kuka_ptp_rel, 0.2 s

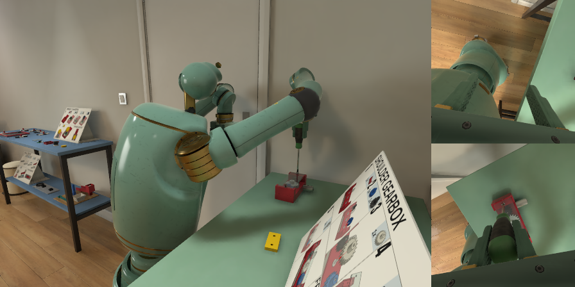R joints 133 9 -90 67 -115 128 167, 586 -36 218, 2 0 -100, 46 -89 1, 29. L joints 140 23 -84 135 154 -100 1, 305 61 154, 0 0 -100, 63 -78 0, 75. Torso joints 149. Base. Camera -3 -829 399, 28 93 -22, 96 -30 -2

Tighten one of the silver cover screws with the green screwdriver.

R: PTP_REL {A1 1.44, A2 0.00, A3 -0.05, A4 -0.96, A5 0.76, A6 0.82, A7 -2.77}
R: GRIP(20.1)
L: PTP_REL {A1 0.15, A2 -0.06, A3 0.10, A4 0.15, A5 0.07, A6 0.11, A7 0.16}
